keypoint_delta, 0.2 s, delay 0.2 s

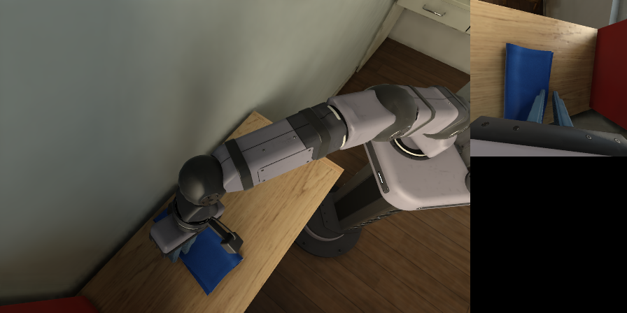R -136 582 49, -31 91 -27, -68 -41 -60, 20. Camera 1664, -2 90 43, 100 2 0

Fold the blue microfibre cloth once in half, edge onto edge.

R509466507496498497497496498
